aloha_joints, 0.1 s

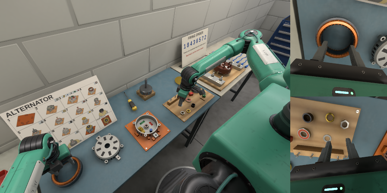R joints 104 42 -114 126 -91 71 60, 444 -154 74, 0 1 -100, -39 92 1, 37. L joints 94 86 -103 106 -93 81 25, 473 540 62, 0 0 -100, 7 -100 0, 56. Torso joints 642. Base. Camera 112 369 700, 57 -41 -71, -58 -82 1
[1.636, 1.493, -1.803, 1.848, -1.615, 1.410, 0.430, 0.51, 1.807, 0.729, -1.995, 2.203, -1.585, 1.245, 1.039, 0.34, 0.642, 0.000, 0.000, 0.000]

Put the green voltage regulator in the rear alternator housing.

[1.636, 1.493, -1.803, 1.847, -1.615, 1.410, 0.430, 0.51, 1.827, 0.898, -2.033, 2.240, -1.608, 1.264, 0.851, 0.35, 0.642, 0.000, 0.000, 0.000]
